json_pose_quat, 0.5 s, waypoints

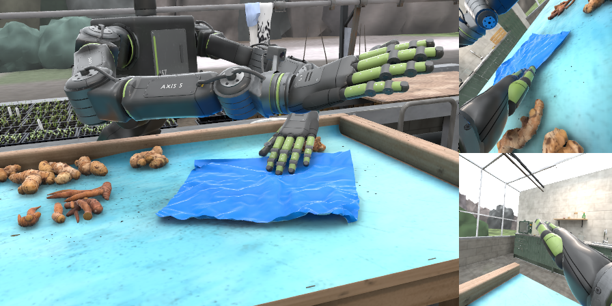R 765 -381 1060, 79 36 -50, 62 -38 69, 30, tips 55 104 74, 26 144 97, 4 153 102, -18 145 97, -40 123 85. L 547 -207 871, 2 -17 -99, -7 98 -17, 30, tips 55 -104 74, 27 -144 97, 4 -153 102, -18 -145 97, -40 -123 85. Camera 843 -971 1181, -48 82 -31, 87 49 -5
{"right": {"position": [0.765, -0.381, 1.060], "rotation": [0.123, 0.674, 0.545, 0.484], "gripper": 0.030, "thumb": [0.055, 0.104, 0.074], "index": [0.026, 0.144, 0.097], "middle": [0.004, 0.153, 0.102], "ring": [-0.018, 0.145, 0.097], "little": [-0.040, 0.123, 0.085]}, "left": {"position": [0.547, -0.207, 0.871], "rotation": [0.009, -0.035, 0.996, -0.085], "gripper": 0.030, "thumb": [0.055, -0.104, 0.074], "index": [0.027, -0.144, 0.097], "middle": [0.004, -0.153, 0.102], "ring": [-0.018, -0.145, 0.097], "little": [-0.040, -0.123, 0.085]}}

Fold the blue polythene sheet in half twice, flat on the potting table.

{"right": {"position": [0.743, -0.396, 0.973], "rotation": [0.055, 0.764, 0.558, 0.319], "gripper": 0.029, "thumb": [0.055, 0.104, 0.075], "little": [-0.040, 0.123, 0.084]}, "left": {"position": [0.547, -0.206, 0.867], "rotation": [0.007, -0.035, 0.997, -0.067], "gripper": 0.015, "thumb": [0.055, -0.103, 0.075], "middle": [0.005, -0.139, 0.116], "ring": [-0.018, -0.144, 0.097], "little": [-0.039, -0.122, 0.086]}}
